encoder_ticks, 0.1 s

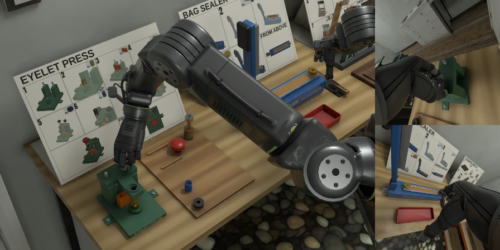R joints 118 6 -100 102 79 -81 98, 466 89 279, 0 0 -100, 100 0 0, 81, tips 13 -10 103, 18 89 104, 3 89 105, -11 90 102, -24 88 86. L joints -45 133 -12 84 124 -73 154, 344 573 109, -1 0 -100, 94 -35 -1, 18, tips 13 -23 104, 20 -54 106, 6 -55 105, -8 -34 52, -17 -33 47. Torso joints 705. Base. Camera -425 475 939, 73 -5 -68, -5 -100 1
3391,2116,905,3213,2943,1127,3166,81,13,-10,103,18,89,104,3,89,105,-11,90,102,-24,88,86,1538,3558,1906,3007,3454,1215,3798,18,13,-23,104,20,-54,106,6,-55,105,-8,-34,52,-17,-33,47,705,0,0,2048

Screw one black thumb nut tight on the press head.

3391,2117,905,3214,2943,1127,3166,81,13,-10,103,18,89,104,3,89,105,-11,90,102,-24,88,86,1545,3557,1903,3015,3449,1221,3797,4,17,-56,90,17,-36,99,4,-39,98,-8,-34,51,-17,-33,45,705,0,0,2048
